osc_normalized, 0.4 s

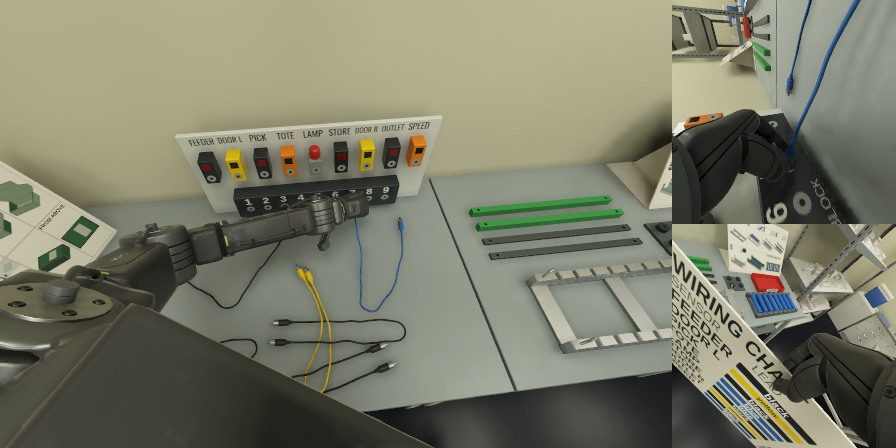R 286 -727 1273, -16 11 -98, 83 -52 -19, 0, tips 12 34 104, 17 44 105, 3 43 104, -10 41 102, -23 41 92. L 600 180 908, 64 36 -68, -49 87 -1, 1, tips 14 -31 104, 14 -50 105, 6 -38 52, -8 -36 47, -18 -35 43. Base. Head 23 54. Camera 117 23 1534, 54 23 -81, 39 -92 0

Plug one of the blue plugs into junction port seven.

[0.000, 0.000, 0.000, 0.000, 0.000, 0.000, 1.00, 0.000, 0.000, 0.000, 0.000, 0.000, 0.000, 0.000, 0.000, 0.000, 0.003, -0.009, -0.003, 0.000, 0.000, 0.000, -0.027, -0.027, 0.005, 0.000, 0.000, 0.000, 1.00, 0.000, 0.000, 0.000, 0.000, 0.000, 0.000, 0.000, 0.000, 0.000, 0.000, 0.000, 0.000, 0.000, 0.000, 0.000, 0.000, 0.000, 0.000, 0.000, 0.000]
